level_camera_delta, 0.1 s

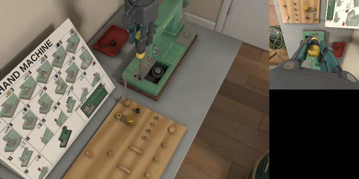R 14 594 596, 0 100 0, -69 0 73, 28. Base. Camera 840, -1 82 57, 100 1 0

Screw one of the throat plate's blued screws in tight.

R500500500500449500472 B500500500
